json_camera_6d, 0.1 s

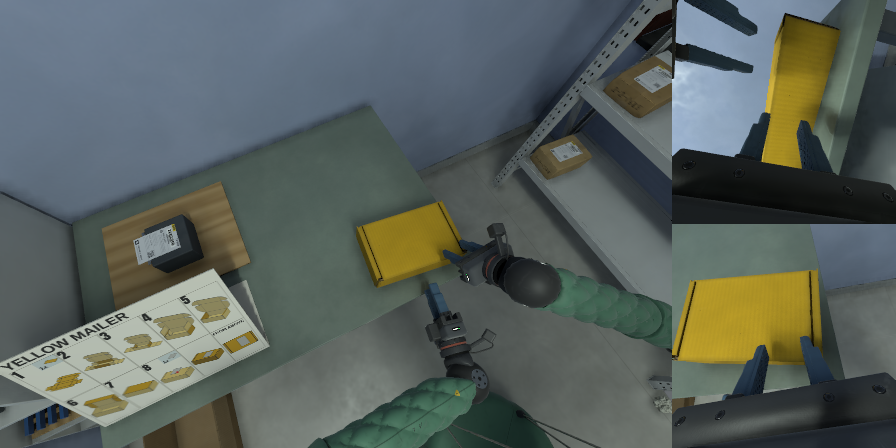R 295 63 755, -29 -21 93, 87 -46 16, 40. L 241 169 776, -21 -84 50, 2 51 86, 35. Base. Camera 1655, -3 -39 -92
{"right": {"position": [0.295, 0.063, 0.755], "rotation": [-0.398, -0.860, -0.320, 0.870, -0.464, 0.165], "gripper": 0.040}, "left": {"position": [0.241, 0.169, 0.776], "rotation": [0.977, -0.195, 0.090, 0.022, 0.511, 0.859], "gripper": 0.035}, "base": [0.000, 0.000, 0.000]}

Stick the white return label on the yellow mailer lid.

{"right": {"position": [0.294, 0.063, 0.755], "rotation": [-0.398, -0.860, -0.320, 0.870, -0.464, 0.164], "gripper": 0.040}, "left": {"position": [0.215, 0.177, 0.751], "rotation": [0.995, -0.065, 0.070, -0.021, 0.562, 0.827], "gripper": 0.037}, "base": [0.000, 0.000, 0.000]}
